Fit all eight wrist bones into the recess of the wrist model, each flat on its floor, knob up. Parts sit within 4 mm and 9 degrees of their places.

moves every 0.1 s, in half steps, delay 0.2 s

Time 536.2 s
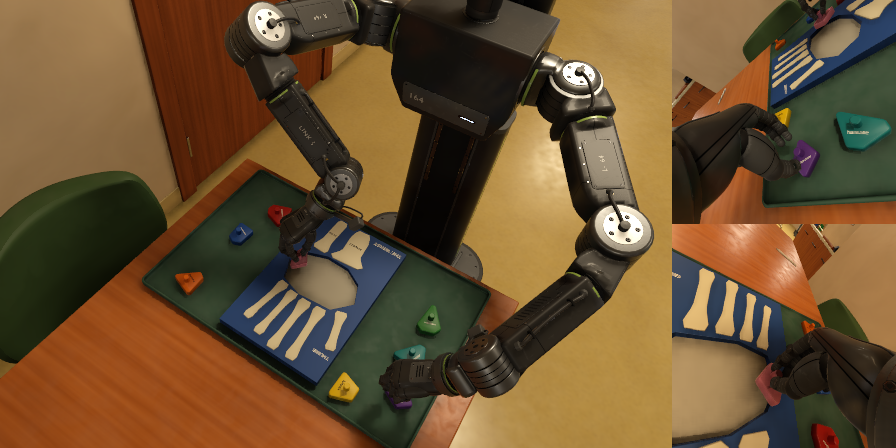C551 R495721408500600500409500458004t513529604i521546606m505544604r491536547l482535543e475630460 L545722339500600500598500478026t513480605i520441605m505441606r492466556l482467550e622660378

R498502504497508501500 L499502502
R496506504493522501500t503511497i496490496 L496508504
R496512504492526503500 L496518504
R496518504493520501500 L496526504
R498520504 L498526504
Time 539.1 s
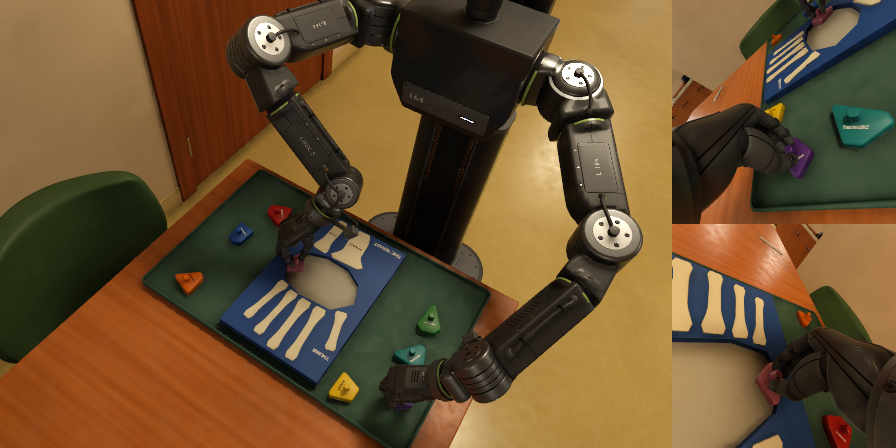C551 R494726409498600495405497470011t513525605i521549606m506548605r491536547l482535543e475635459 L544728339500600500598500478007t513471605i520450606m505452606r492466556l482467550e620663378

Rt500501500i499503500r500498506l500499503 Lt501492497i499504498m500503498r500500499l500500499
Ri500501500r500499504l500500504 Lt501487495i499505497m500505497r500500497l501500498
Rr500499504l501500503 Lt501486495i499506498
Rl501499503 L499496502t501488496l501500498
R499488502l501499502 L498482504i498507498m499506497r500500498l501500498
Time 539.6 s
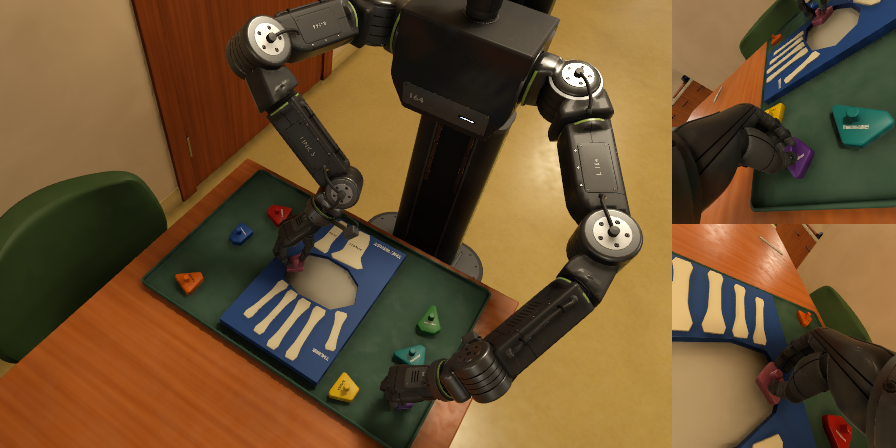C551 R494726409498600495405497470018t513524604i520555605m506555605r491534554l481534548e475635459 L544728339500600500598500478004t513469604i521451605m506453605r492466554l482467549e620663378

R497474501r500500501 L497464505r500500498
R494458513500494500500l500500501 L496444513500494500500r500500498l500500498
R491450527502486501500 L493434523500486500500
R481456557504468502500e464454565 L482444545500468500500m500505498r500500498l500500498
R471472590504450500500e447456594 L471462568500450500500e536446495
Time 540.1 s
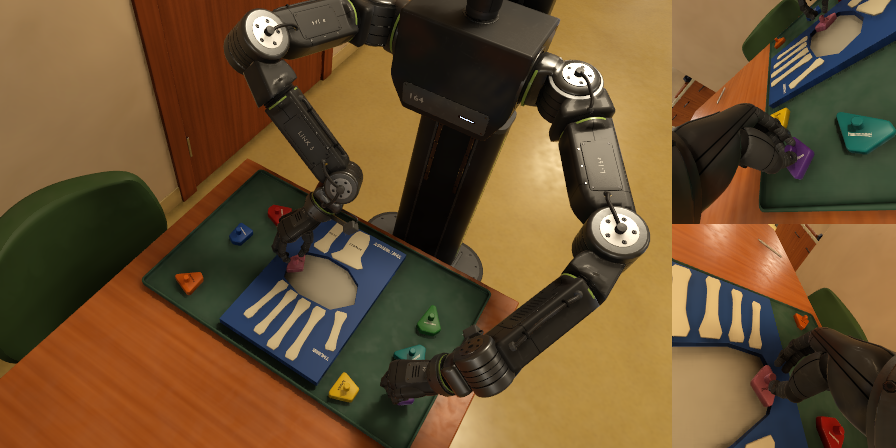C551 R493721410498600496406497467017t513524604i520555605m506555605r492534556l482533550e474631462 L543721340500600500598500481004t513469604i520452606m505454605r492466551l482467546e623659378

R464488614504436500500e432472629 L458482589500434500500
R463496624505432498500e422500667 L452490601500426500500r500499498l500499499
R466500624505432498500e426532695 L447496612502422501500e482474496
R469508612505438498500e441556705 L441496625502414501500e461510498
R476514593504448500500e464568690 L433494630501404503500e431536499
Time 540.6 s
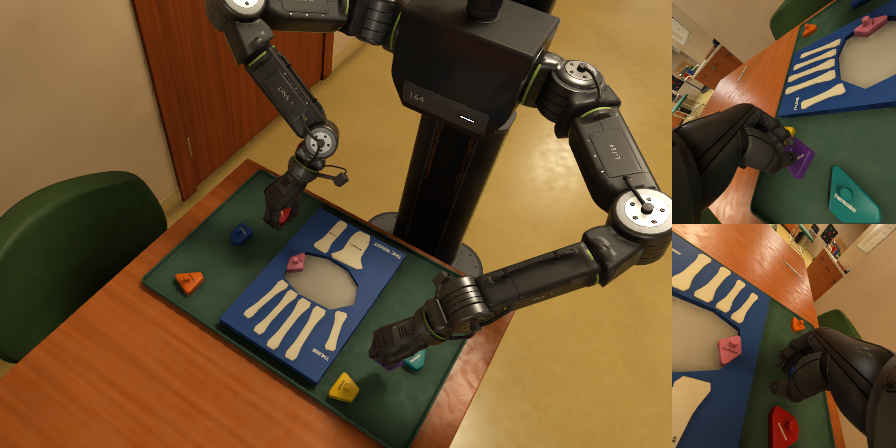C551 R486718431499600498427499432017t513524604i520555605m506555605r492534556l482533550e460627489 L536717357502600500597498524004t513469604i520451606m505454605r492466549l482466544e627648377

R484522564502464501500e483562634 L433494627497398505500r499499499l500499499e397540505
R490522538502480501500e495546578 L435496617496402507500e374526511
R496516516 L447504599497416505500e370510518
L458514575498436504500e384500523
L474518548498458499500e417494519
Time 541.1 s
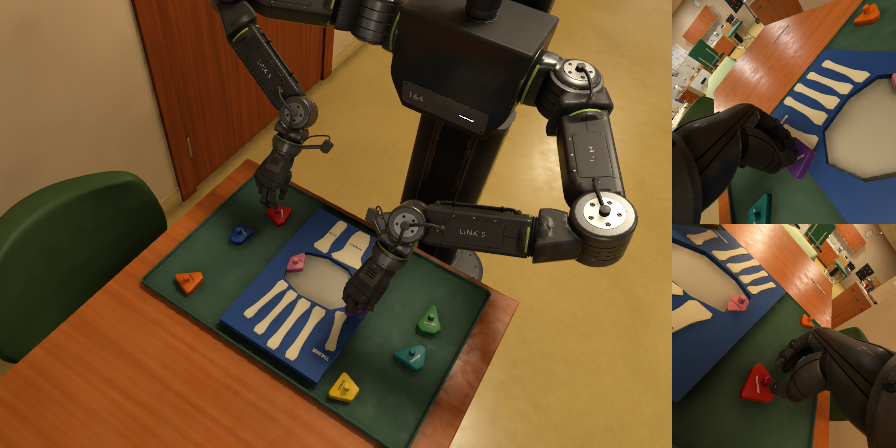C551 R482721444500600500446500416017t513524604i520555605m506555605r492534556l482533550e455638515 L523717382500600501562499578004t513469604i520451606m505454605r491465548l482465543e608653378

L488518528498478499500e448494515
L498514513e474496507
hold
hold
hold
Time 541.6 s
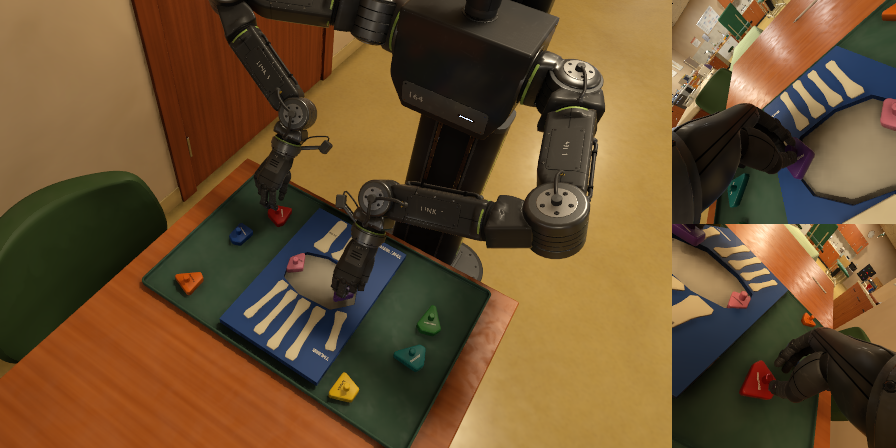C551 R482722444500600500446500416017t513524604i520555605m506555605r492534556l482533550e455638515 L519720389500600500547500588004t513469604i520451606m505454605r491465547l482465543e597653380

hold
hold
hold
R503498499 L504500500
L505500498
hold
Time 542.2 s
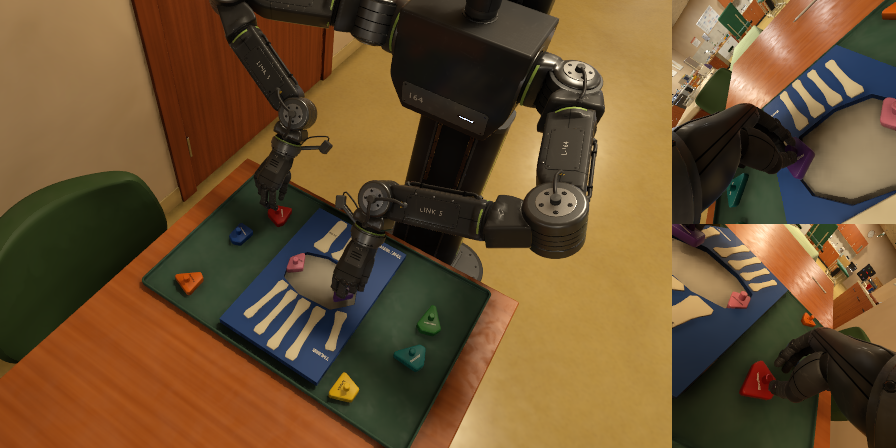C551 R482722444500600500446500416017t513524604i520555605m506555605r492534556l482533550e455638516 L519720389500600500547500588004t513469604i520451606m505454605r491465547l482465543e597652380

hold
hold
R504508502 L504506500497496505500e503500499
R504516502e499518497 L507512499497496510500i498508497m500503498r500499499e504500500
R504526502e498530499 L509520500497496510500e500496500
R502532501e497538501 L506522501e495498502
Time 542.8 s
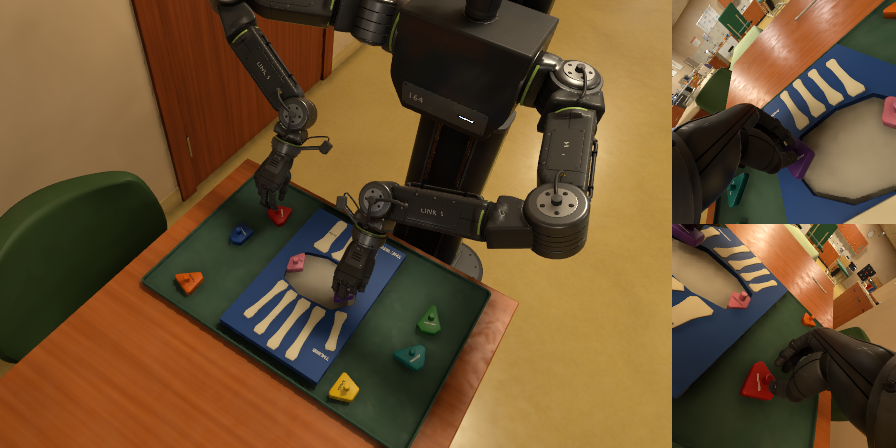C551 R482722444500600501446500416017t513524604i520555605m506555605r492534556l482533550e455639515 L519721388499600499546501589004t513469604i520451606m505454605r491465547l482465543e597653380

R502532501e498534499 L504520500e492496503
R502526501e500526500 L505516498e492492503
R502516501 L506512496e493486501
L509508495e496486500
L506506496e495490502
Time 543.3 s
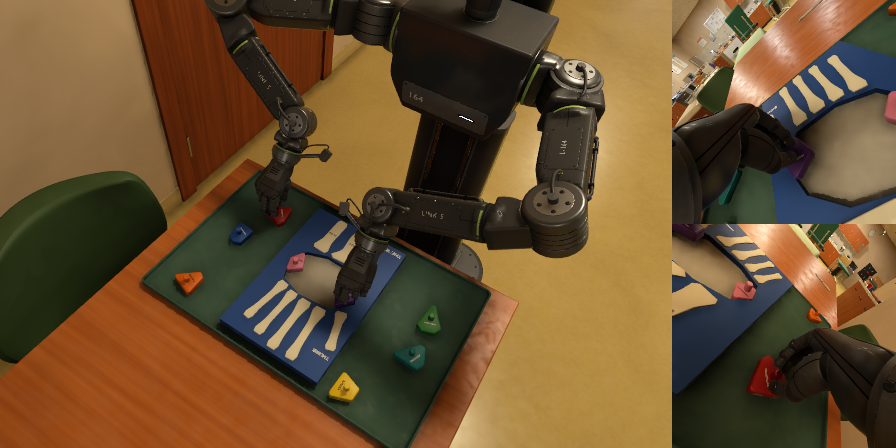C551 R482728444500600501446500416017t513524604i520555605m506555605r492534556l482533550e455645515 L520725388496600498545503589004t513469604i520451606m505454605r491464547l482465543e596651380

L503504499
L503504499
hold
hold
L503498499
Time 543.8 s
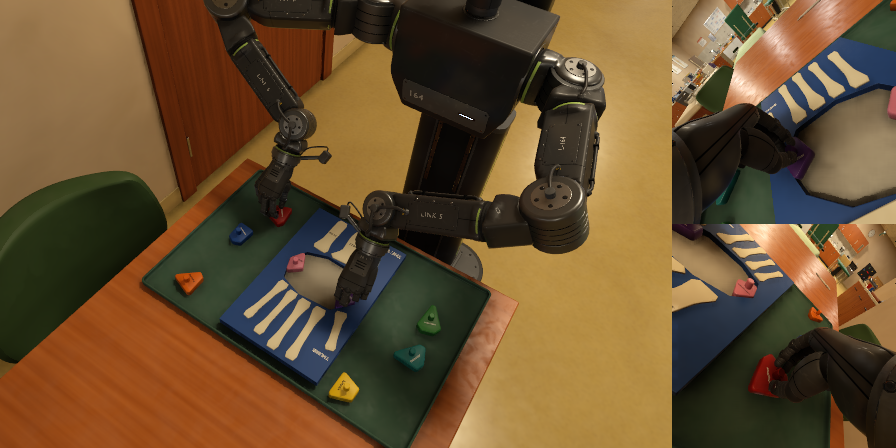C551 R482729444500600500446500416017t513524604i520555605m506555605r492534556l482533550e455645515 L520726388495600499545503589004t513469604i520451606m505454604r491464547l482465543e595650381

hold
Lm500502500
Rt500499500 L502500501
L502498501
hold
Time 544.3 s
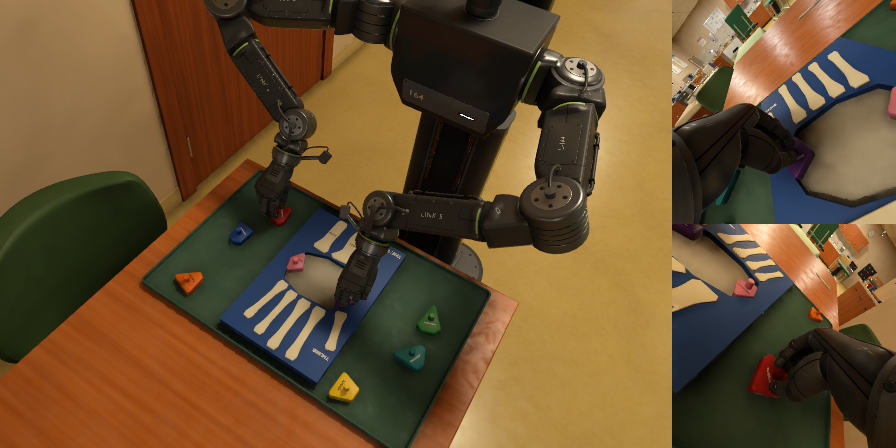C551 R482729444500600501446500416017t513525604i520555605m506555605r492534556l482533550e455645515 L520726387496600499545503589004t513469604i520451606m505454605r491464547l482465543e596650381

hold
hold
Rt500501500
Rt500505500i500495500m500496500 Lt501495498i499504498m500501499
Lt500501500i500499500m500499500
Rt500505500i500495500m500496500
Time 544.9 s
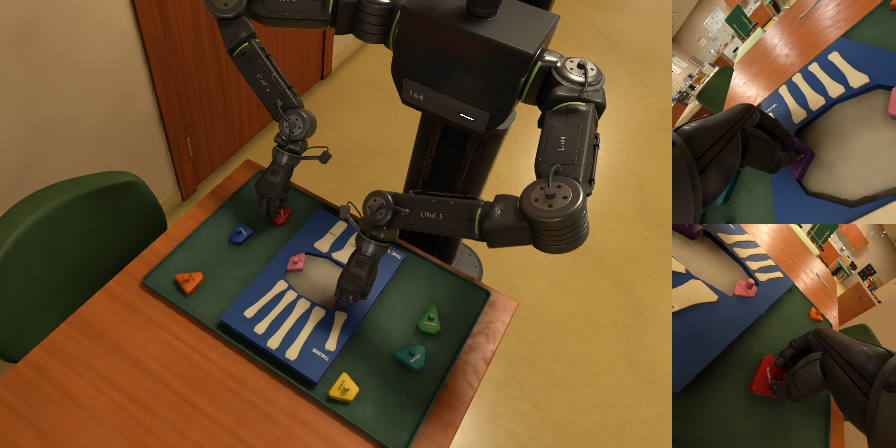C551 R482729444500600500446500416016t512525604i520554605m506554605r492534556l482533550e455645515 L520726387496600498545503589004t513469604i520451606m505454605r491464547l482465543e595650381

Rt500505500i500495500m500495500 Lt500502500i500498500m500498500
Rt500504500i500495500 Lt500502500i500498500m500497500
Rt500501500i500495500m500495500 Lt500503500i500497500m500496500
Rt500504498i499498499m499499499 Lt500505500i500496500m500494500r500500501l500501503
Rt501509497i498497498m499497498r500500498l500500499 Lt500503500i500497500r500502505
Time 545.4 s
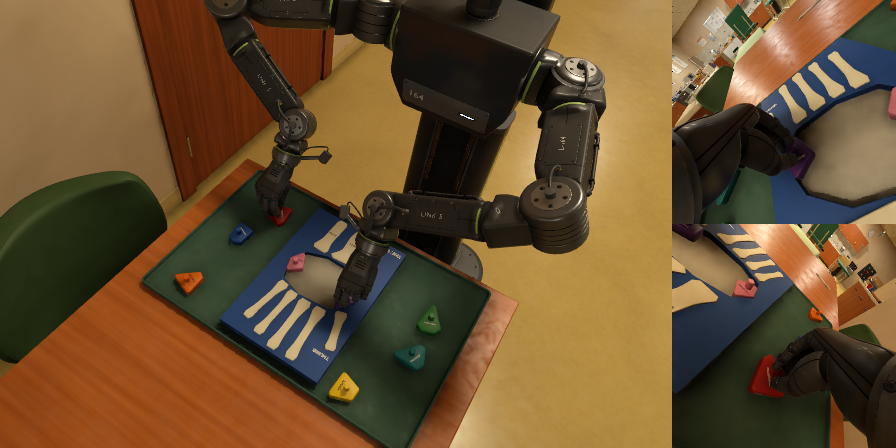C551 R482729444500600500446500416006t512529605i521548606m506549606r492534556l482533550e455645515 L520726387496600498545503589011t513472604i520448606m505450605r491464547l482465543e595650381

Rt502514495i498496497m499496497l501500498 Lt500502500r500501504l501502503
Rr500500497 Lr500502506l501501504
R502496501t501512496i499494498l501501498 L504492500
R502494501t501511496m500495498r500500498l501500498 L505480498i500501500r500501504l500500503
Rr500500498e500506509 L509464495500506500500
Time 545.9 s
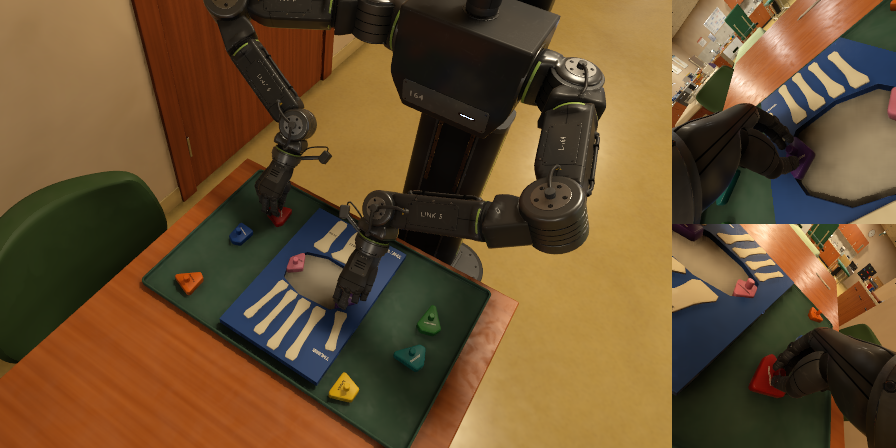C551 R482729444500600501446500416004t513531604i520548605m505548605r492534553l482533548e455645515 L520726387496600498545503589017t513475604i520445606m505446605r492466553l482467548e595650381

Rr500500498l500500498 L513450491500516500500
R502486501 L525454481498536499500e557456484
R502468501t501510497r500500498l500500498e502500523 L541468467497560496500e583456481
R507448495500496500500e503500530 L560486451497586496500e612454482
R514434485500492500500r500501498l500501498e503504526 L578496438498608495500e629456488
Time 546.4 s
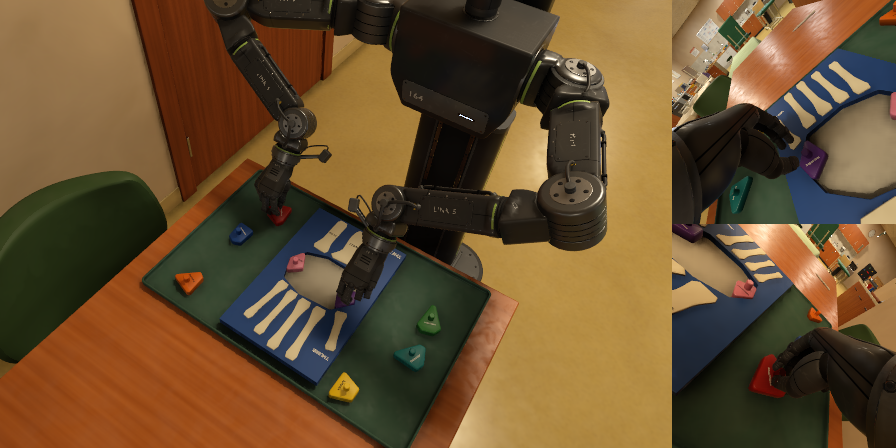C551 R482727444500600500446500416004t513531604i520548605m505548605r492533550l482533545e455645517 L524718385496600498559504580017t513476604i520446606m505446605r492467555l482467550e604643378

R520440478500488500500e502500510 L575496439499604497500e614460496
R520460477500488500500 L557494452500580500500e575464501
R517480479500488500500 L537494467499554502500
R516494481500490500500t500511496r500501499l500501499 L524498478500538500500
R515498483498490499500 L520500483501532498500
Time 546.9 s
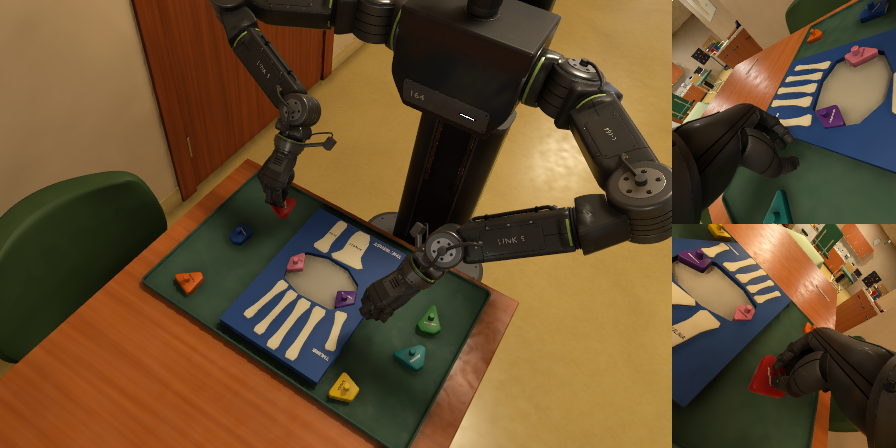C551 R485717440500600501452501412004t513531604i520548605m505548605r492534548l482534543e455645519 L536718374498600499595502530017t513476604i520446606m505446605r492467555l482467550e623635377

R518498482498490499500 L519498485501530498500
R516498481498488499500 L521496479498528499500e467444513
R516498481500488500500r499501499 L520496477498528499500e493478505
R515498483500488500500 L519498480498530499500e532532494
R529498468500480500500 L524500478500542500500
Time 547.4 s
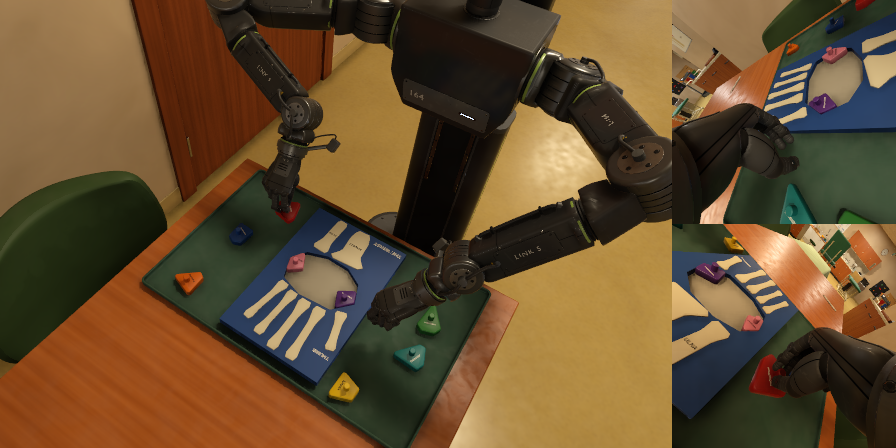C551 R488717437500600500459500409004t512531604i520548605m505548605r492535547l482535542e455645514 L540718370499600499600501509017t513476604i520446606m505446605r492467555l482467550e620625379

R552498441500466500500 L542500465501564498500
R571500415500452500500 L558502451501582498500
R587500391500440500500e516484369 L562508451502584501500
R594500382498434499500e527478359 L551516460504572502500
R595498380497432501500e540472357 L534520477502548501500
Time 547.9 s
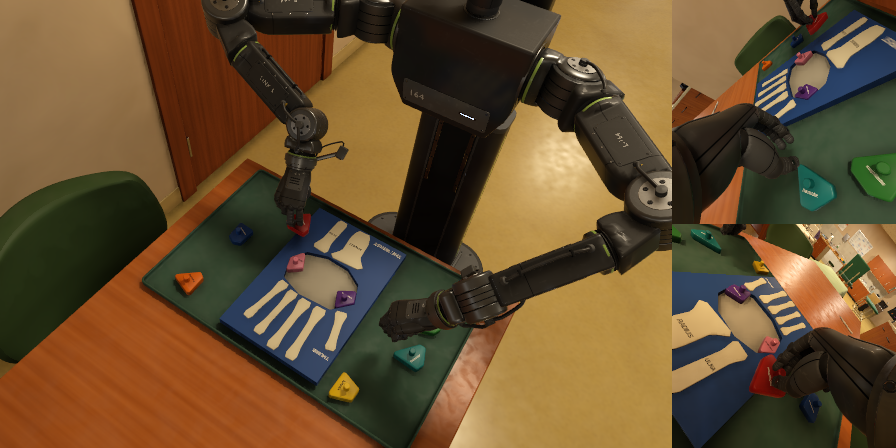C551 R497717426500600501479501402004t512531604i520548605m505548605r491536547l482535542e455644504 L547718363501600499596499472017t513476604i520446606m505446605r492467555l482467550e631641377

R592498387497434501500e548472367 L517520488500528500500
R577504402498444499500e550478386 L508514497
R560512423498458499500e547488409
R538518450496474498500e535502439
R521522475
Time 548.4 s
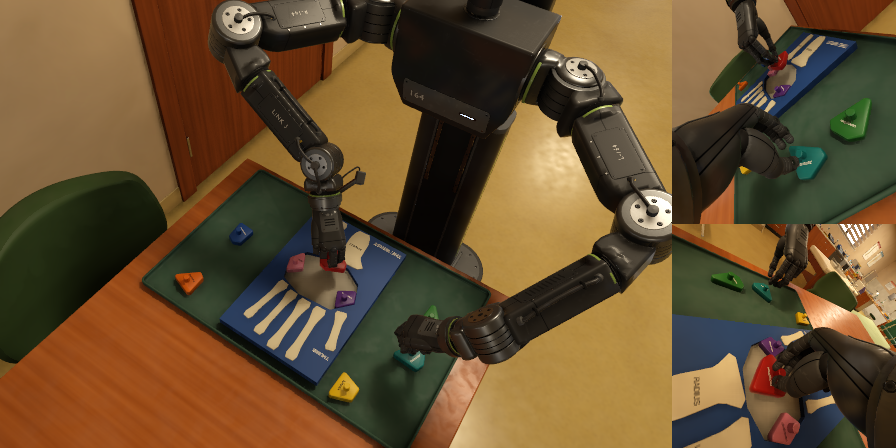C551 R516718402499600501526501403004t512531604i520548605m505548605r491536547l482535542e465638473 L552722359500600501584500446017t513476604i520446606m505446605r492467555l482467550e631650377

R509514491498494499500
R503508499
hold
hold
hold
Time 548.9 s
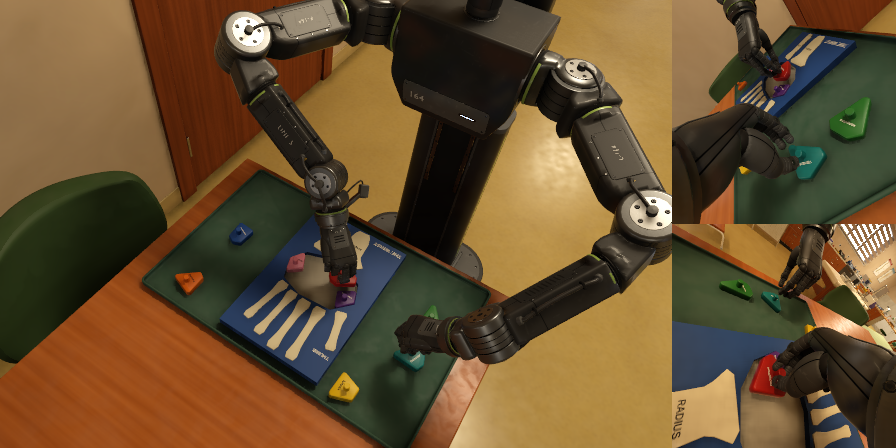C551 R519721398500600500532501405004t512531604i520548605m505548605r491536547l482535542e467639468 L552722359500600500584500446017t513476604i520446606m505446605r492467555l482467550e631651377

hold
hold
R498498504 L498498504
L497498505
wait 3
R500500504
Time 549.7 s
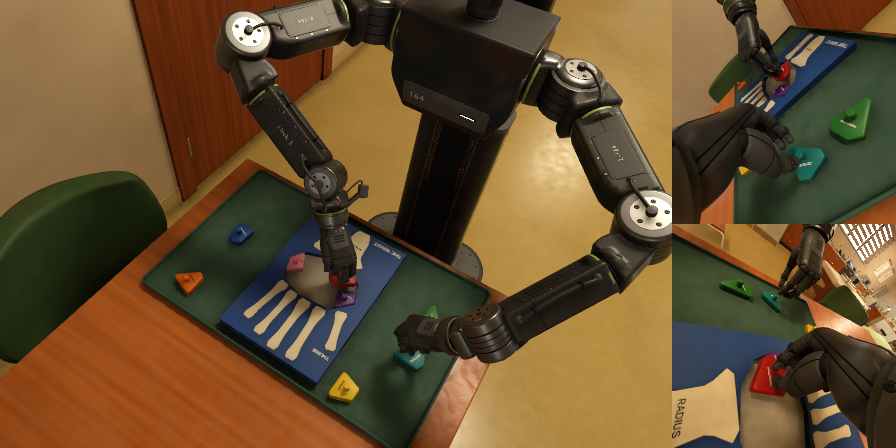C551 R518721398500600500532500405004t512531604i520548605m505548605r491536547l482535542e467639469 L552722359500600500584500446017t513476604i520446606m505446605r492467555l482467550e631651377

R502506505496502503500 L501506503
R501512507494504504500t501510497 L501516503
R501518507 L501526503
R500520504 L501532503
R503520504 L501528503
R506516501 L501522503
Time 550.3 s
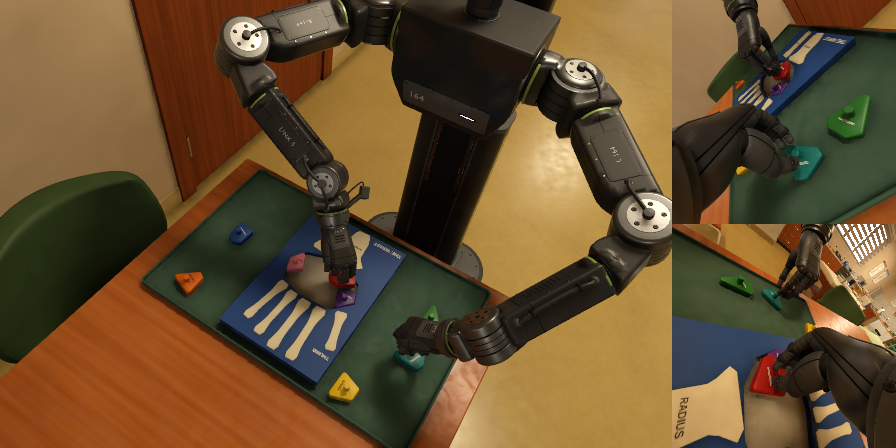C551 R518724399498600498530498405004t512531604i520548605m505548605r491536547l482535542e466644470 L552726359500600500584500446017t513476604i520446606m505446605r492467555l482467550e630653378

R509512500 L501512503
R510506498
R507506499
R504506500
hold
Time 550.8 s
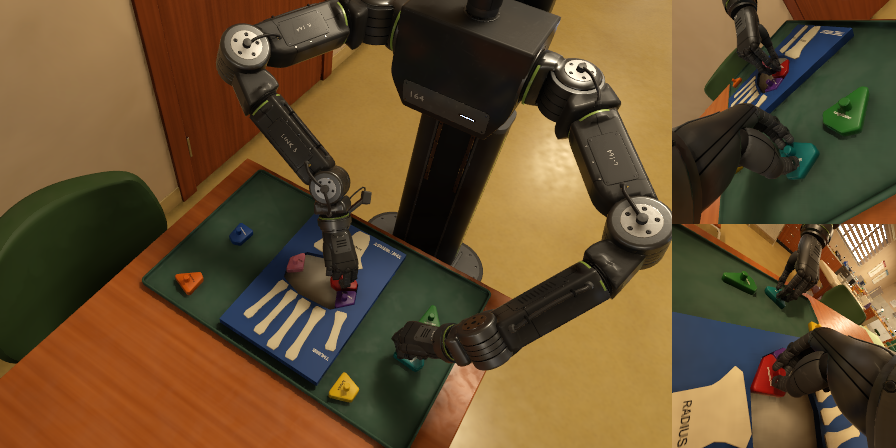C551 R520726399498600498530498405004t512531604i520548605m505548605r491536547l482535542e467646469 L552729359500600500584500446017t513476604i520446606m505446605r492467555l482467550e629655378

hold
hold
Rt501505499i499497499m500497499 Lt500496500i500506500m500505500
Rt501500500i500501500m500499500
Rt500499500m500501500 Lt500496500i500507499m500505500
Rt500498500i500502500m500502500 Lt500496500i500507499m500505500
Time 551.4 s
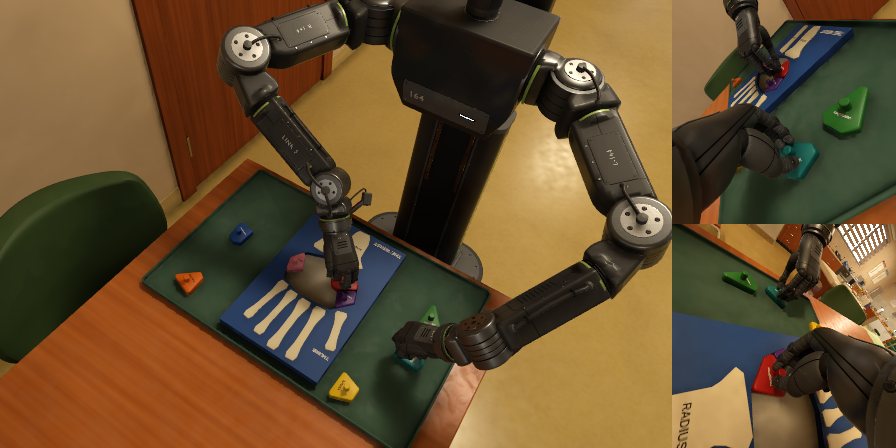C551 R520727398498600498530498405005t512531604i520548605m505549605r491536547l482535542e467647468 L552729360500600500584500446011t513473604i520450606m505449605r492467555l482467550e629655378

Rt500498500i500502500m500503500 Lt500496500i500506500m500505500
Rt500497500i500503500m500503500 Lt500501500i500501500m500506500
Rt501493500i500505500m500505500r500499503l500499503 Lt500496499i499502499m500502499
Rt501492500i500504500m500503500 L502500501t501491496i498503497m499503497r500499498l500500499
Rr500498506l501498505 Lt501489496i499503498r500500497l501500498
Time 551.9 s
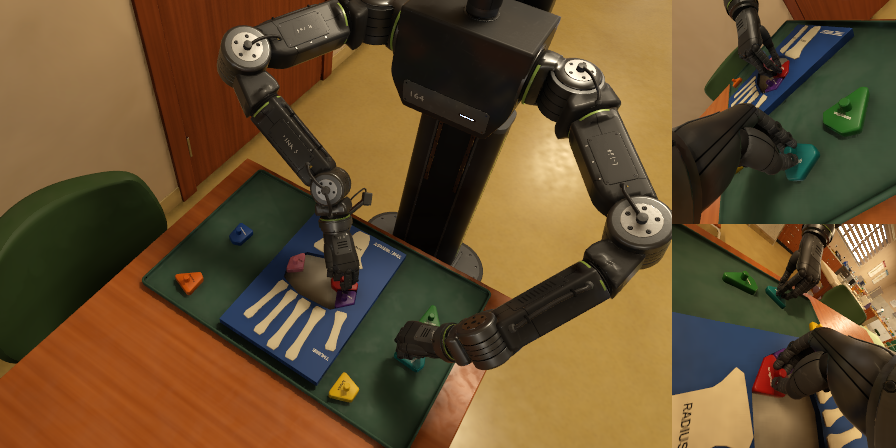C551 R520727398498600498530498405011t511529604i520552605m505553605r491536547l482535543e467647468 L552729360500600500584500446006t513473605i520454606m506454606r492467555l482467550e629655378

Rt501494501l500499502 Lt501489497i499505499m500504498
R499492502r500500503l501498503 L499488502t501491498i499506499r500500498l501500498
R501476503t501496501r500500502l501499502 L499470502r500500498l501500498
R495460506498502499500t501499501m501500500 L495448506500496500500m499505498r500500498
R484446510t500502500r500500502l500500501 L488432514500488500500
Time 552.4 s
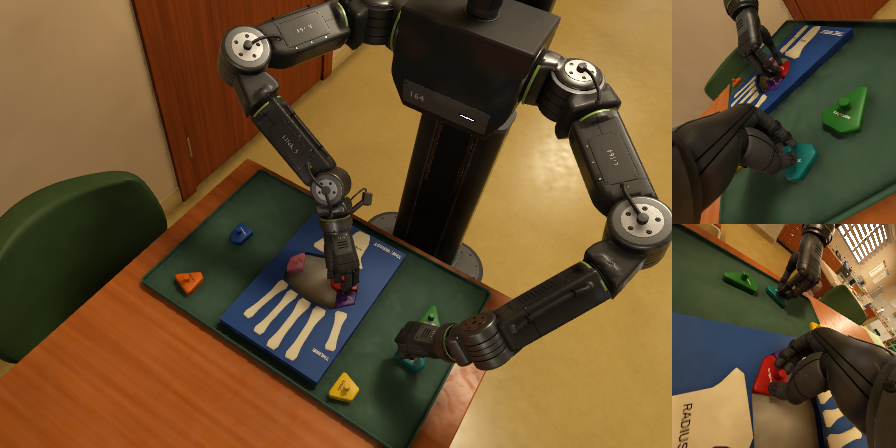C551 R520726398498600498530498405021t513521605i520554605m505555605r491534553l482532548e467646468 L552727359500600500584500446005t513471604i520454606m506452606r492466552l483467547e630654378

R460450523500504500500t500503500l500500501e481452538 L471436526500468500500r500500498l500500498e509452500
R433466536501506498500e473458554 L448456541498446499500
R420484545503508499500t500502500 L436476549500434500500t501489497i498506498m500505498r500500498
R420494545 L437488547500436500500t501488496i498506497m500506497r500499498l500499499
R430498539500506500500 L446494542501444503500i498507497l500499499
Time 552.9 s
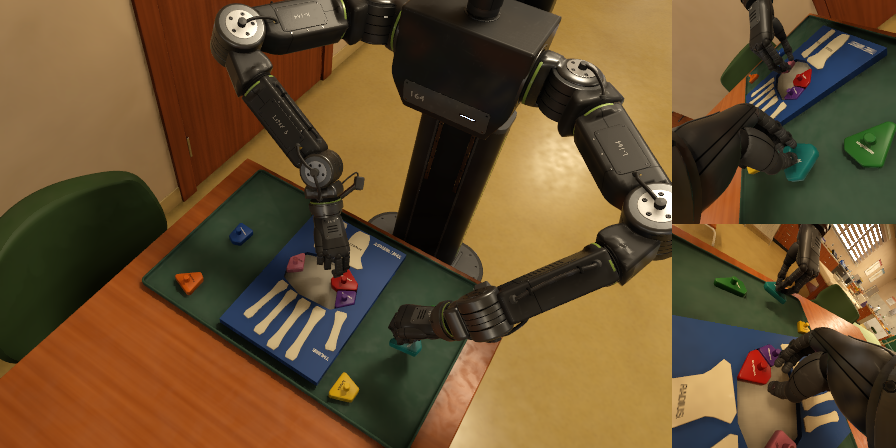C551 R511718403499600498527498404018t513523605i520554605m506555605r491534555l482532550e462638477 L545717364501600500595499469004t513470604i520455606m505453605r492467549l482467545e631644377

R438500536500506500500e481502557 L453496537499448502500t501488496
R441500533e481510557 L456496534499450502500r500499499l500499499e420418512
R439502537502506501500e481516562 L455496536500450500500e420436512
R429500541503506499500e481518571 L447496543503444499500e445492502
R420502545503508499500e482520581 L438500548502438501500
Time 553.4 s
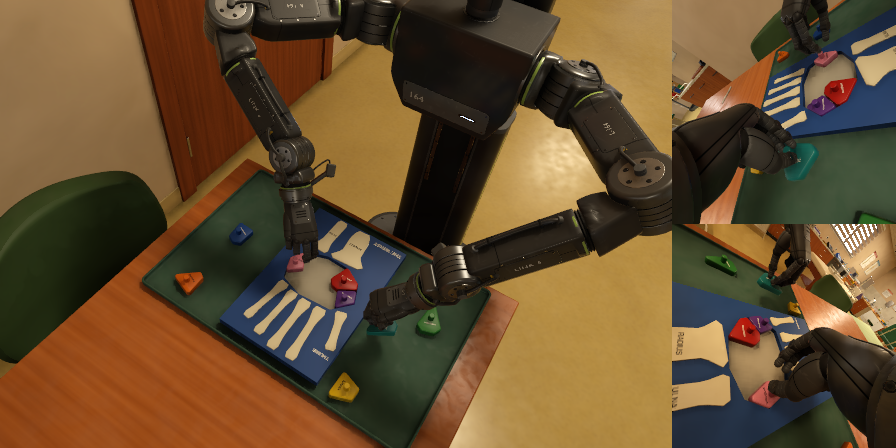C551 R497718410499600498523498403017t513524605i520554605m506555605r491534555l482532550e457638490 L535717371501600499600499507004t513470604i520455606m505453605r492465548l482465543e618629378

R414500547e487516581 L432500547499430502500
R403500552502508501500e490516589 L421498552498418504500t500488496r499499499
R385496561502510501500e495510591 L404494564498398504500
R380500566503510499500e499516593 L389496576498384504500
R392508560501510498500 L381498582496380503500e307538574
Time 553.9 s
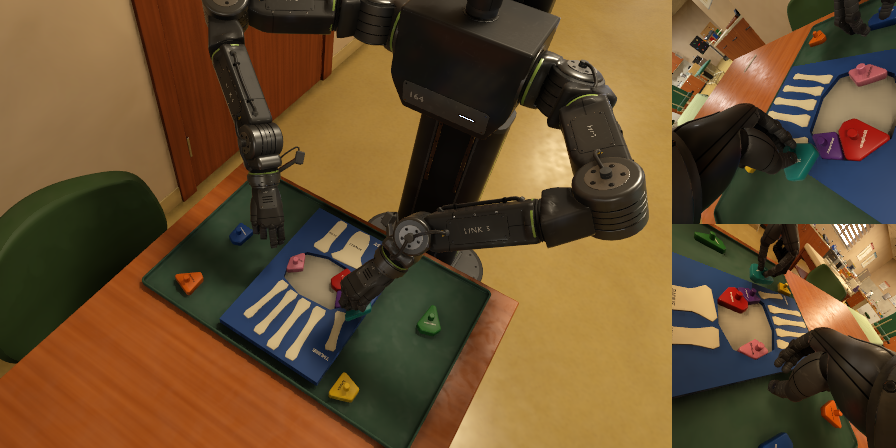C551 R478718420499600499518499402017t513524605i520554605m506555605r491534555l482532550e455642508 L520717382502600501584498555003t512470604i520455605m505453605r491464547l482465543e604637378

R421516546 L394504579496390503500e316528592
R452522530e501508521 L413512568497410501500e349538593
R478518514501502503500e499506506 L441518551497436501500
L469522531500460500500
L488518516
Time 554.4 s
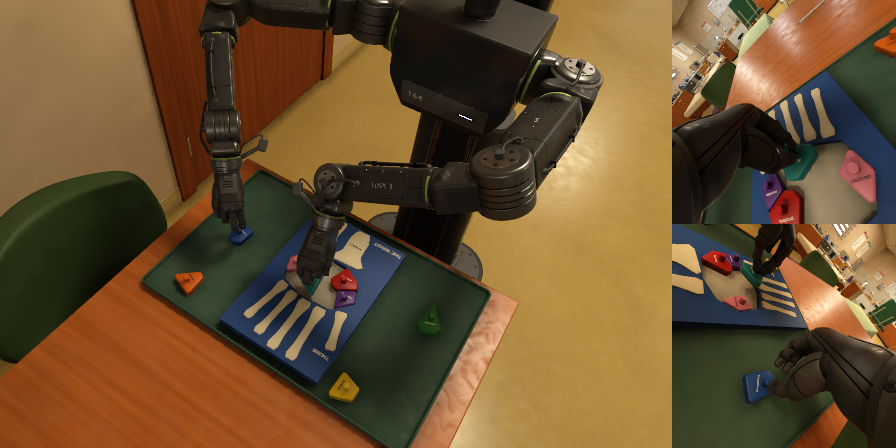C551 R462721429500600500513500401017t513524605i520554605m506555605r491534555l482532550e455645519 L499719396500600500527500596003t512470604i520455605m505453605r491464547l482465543e572645394

L496510507
R504498502
hold
hold
hold
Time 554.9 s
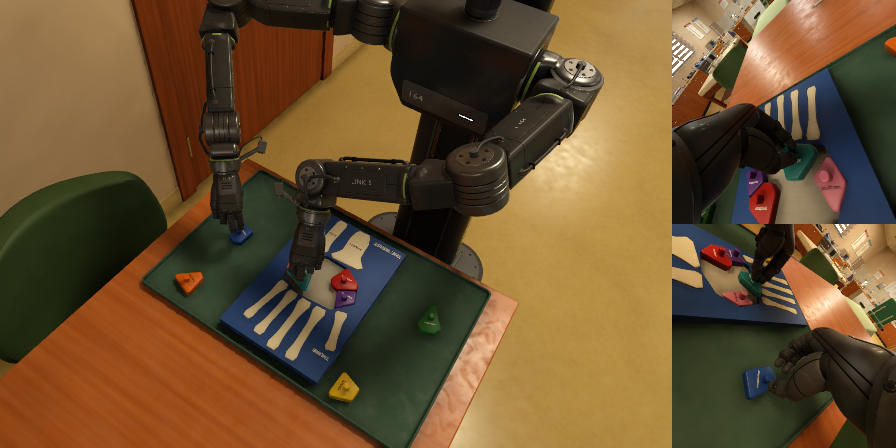C551 R462722429500600500513500401017t513524605i520554605m506555605r491534555l482532550e455645519 L497721398500600500519500598003t512470604i520455605m505453605r491464547l482465543e568648397

hold
hold
R504498500 L504500500
R505498498 L505500498
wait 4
R504506502 L502504501496500500500
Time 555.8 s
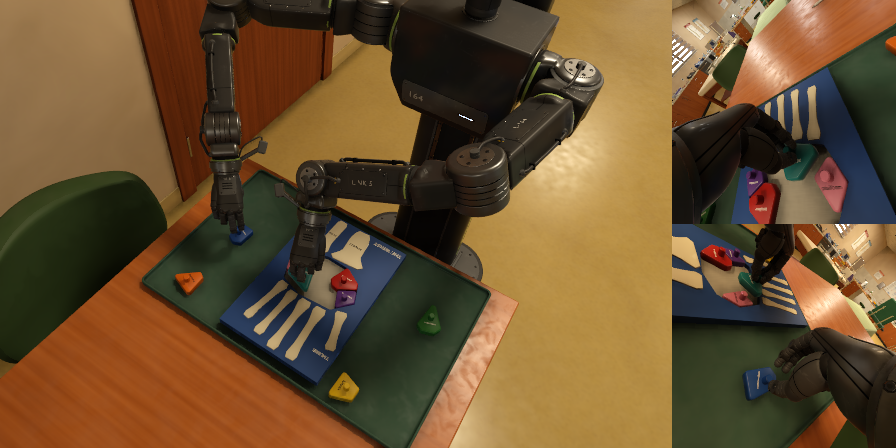C551 R462722429500600500513500401017t513524605i520554605m506555605r491534555l482532550e455645518 L497721398500600500519500598003t512470604i520455605m505453605r491464547l482465543e568648397

R504516500 L499510502492500498500e483502516
R504528500 L499516502492500498500e483508516
R503532499 L499518502e487514513
R502530501 L497520501e494522508
R503522499 L496516500e494522508
R504514502500500500500 L493512501e493520510
